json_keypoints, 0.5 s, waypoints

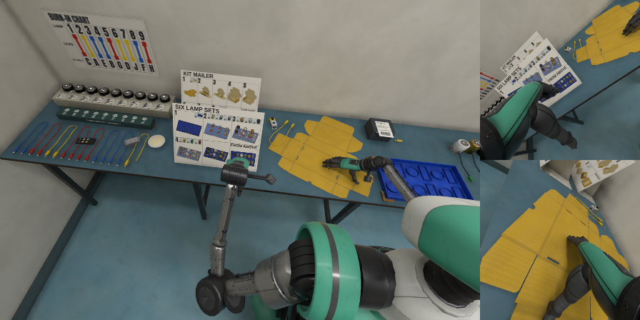R 578 -95 795, 0 -2 -100, 49 87 -2, 96, tips 15 -37 106, 26 140 102, 4 149 103, -17 141 102, -37 121 87. L 335 401 1039, 0 0 -100, -100 0 0, 96, tips 15 12 123, 21 -106 124, 4 -106 125, -13 -107 122, -28 -104 102. Base. Camera -78 386 1746, 58 4 -82, 13 -99 5
{"right": {"points": [578.1, -93.2, 914.7, 549.2, -146.0, 795.8, 606.0, -44.9, 793.7], "thumb": [14.9, -37.0, 105.8], "index": [25.9, 139.7, 101.7], "middle": [4.2, 148.7, 102.9], "ring": [-16.8, 141.1, 102.0], "little": [-36.7, 120.9, 87.4]}, "left": {"points": [334.8, 401.4, 1158.8, 276.9, 401.4, 1038.8, 392.9, 401.3, 1038.8], "thumb": [15.0, 12.0, 123.1], "index": [21.1, -105.7, 124.2], "middle": [4.0, -106.2, 125.3], "ring": [-12.6, -106.9, 121.5], "little": [-28.1, -104.4, 102.2]}, "base": [0.0, 0.0, 0.000]}

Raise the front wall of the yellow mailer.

{"right": {"points": [561.8, -97.5, 910.1, 535.0, -151.7, 791.4, 586.3, -47.7, 789.0], "thumb": [15.3, -36.7, 106.4], "index": [26.0, 140.0, 101.4], "middle": [4.3, 145.9, 105.4], "ring": [-16.6, 140.8, 101.3], "little": [-36.8, 120.9, 87.4]}, "left": {"points": [335.2, 401.4, 1158.6, 277.2, 401.4, 1038.6, 393.2, 401.3, 1038.6]}}
